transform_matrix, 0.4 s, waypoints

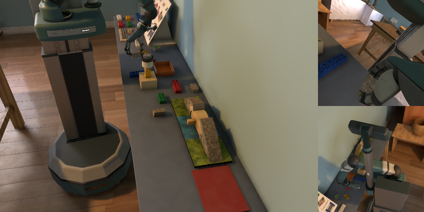R 3 365 871, 14 2 -99, 2 -100 -2, 45, tips 15 16 125, 21 75 125, 4 75 125. Base. Camera 1341 58 1565, -74 25 -62, 32 95 1
matrix: 0.989 0.024 0.144 0.003 0.021 -1.000 0.020 0.365 0.145 -0.016 -0.989 0.871; gripper: 0.045; thumb: 0.015 0.016 0.125; index: 0.021 0.075 0.125; middle: 0.004 0.075 0.125
base: 0.000 0.000 0.000

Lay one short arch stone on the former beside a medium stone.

matrix: 0.890 -0.333 0.311 0.044 -0.400 -0.898 0.183 0.415 0.218 -0.287 -0.933 0.969; gripper: 0.030; thumb: 0.016 0.037 0.121; index: 0.020 0.061 0.123; middle: 0.004 0.067 0.123
